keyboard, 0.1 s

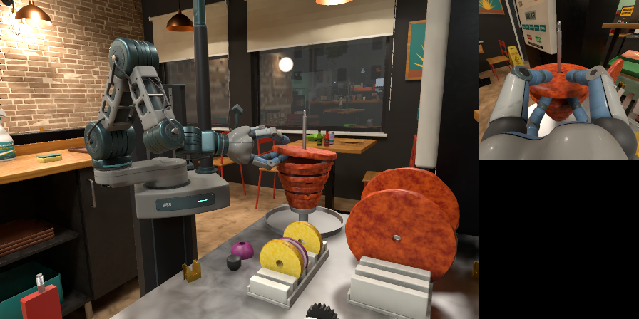R 110 139 904, 95 12 29, 13 70 -70, 44, tips 0 -30 157, 30 0 157, 0 33 158, -33 0 157. Base. Camera 382, 0 19 98, 100 3 0

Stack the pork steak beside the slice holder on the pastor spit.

> a8 f3 s3
